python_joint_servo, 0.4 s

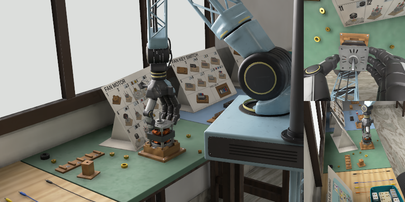R joints 6 37 -29 123 37 29 43, 528 -270 937, 1 0 -100, -28 -96 0, 79, tips 0 -54 176, 30 47 178, 0 47 178, -30 47 178. Torso joints 580. Base. Camera -184 1257 1524, 42 -86 -29, -90 -42 -6
arm.servo_j([0.108, 0.638, -0.502, 2.139, 0.646, 0.508, 0.754])
arm.gripper.move(0.079)
arm.move_thumb(0.000, -0.054, 0.176)
arm.move_index(0.030, 0.047, 0.178)
arm.move_middle(0.000, 0.047, 0.178)
arm.move_ring(-0.030, 0.047, 0.178)
torso.move(0.580)
base.move(0.000, 0.000, 0.000)

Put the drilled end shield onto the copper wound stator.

arm.servo_j([0.122, 0.651, -0.485, 2.140, 0.659, 0.491, 0.740])
arm.gripper.move(0.064)
arm.move_thumb(0.000, -0.039, 0.174)
arm.move_index(0.030, 0.039, 0.177)
arm.move_middle(0.000, 0.038, 0.177)
arm.move_ring(-0.030, 0.038, 0.177)
